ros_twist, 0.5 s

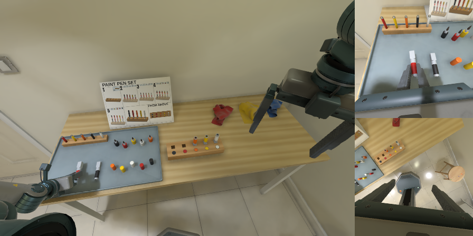R 393 -198 488, -1 0 -100, -34 -94 0, 128. L 335 561 51, 59 17 -79, 38 -92 9, 19. Base. Camera 131 17 809, 65 12 -75, 19 -98 0

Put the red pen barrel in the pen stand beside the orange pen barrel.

right_twist: {linear: {x: 0.001, y: 0.000, z: 0.000}, angular: {x: 0.00, y: 0.00, z: 0.00}}
right_gripper: {position: 0.128}
left_twist: {linear: {x: 0.118, y: -0.216, z: 0.061}, angular: {x: -0.83, y: 0.08, z: 0.40}}
left_gripper: {position: 0.000}
cmd_vel: {linear: {x: 0.000, y: 0.000}, angular: {z: 0.000}}
